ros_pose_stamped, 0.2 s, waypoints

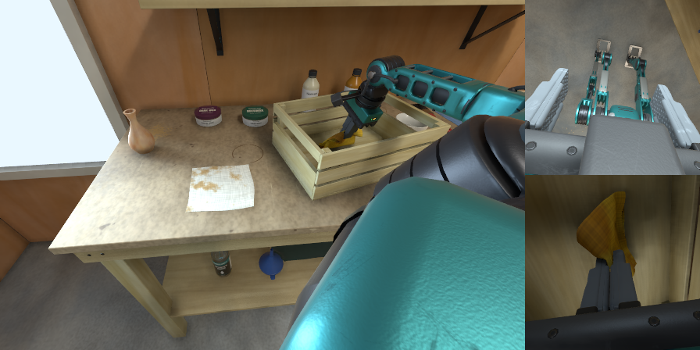R 279 -694 71, 27 -16 -95, 82 -47 32, 5. L 355 107 245, 0 0 -100, 0 -100 0, 94. Camera 93 -65 439, 47 -58 -67, -77 -64 0
right_pose: {position: {x: 0.2793, y: -0.6944, z: 0.0711}, orientation: {x: 0.855, y: 0.493, z: 0.078, w: 0.140}}
right_gripper: {position: 0.0050}
left_pose: {position: {x: 0.3549, y: 0.1073, z: 0.2450}, orientation: {x: 1.000, y: 0.001, z: 0.000, w: 0.000}}
left_gripper: {position: 0.0940}

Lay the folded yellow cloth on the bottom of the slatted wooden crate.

right_pose: {position: {x: 0.2485, y: -0.6768, z: 0.0409}, orientation: {x: 0.864, y: 0.497, z: 0.040, w: 0.065}}
right_gripper: {position: 0.0000}
left_pose: {position: {x: 0.3549, y: 0.1074, z: 0.2446}, orientation: {x: 1.000, y: 0.001, z: 0.000, w: 0.000}}
